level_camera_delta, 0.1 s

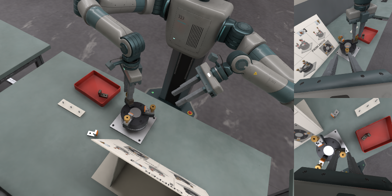R -3 656 553, 0 100 0, -39 0 92, 33. L 196 580 484, -71 69 -15, -21 0 98, 43. Base. Camera 805, 10 77 63, 99 -12 0

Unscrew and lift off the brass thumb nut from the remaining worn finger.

R500500500499574500500 L500500500 B500500500
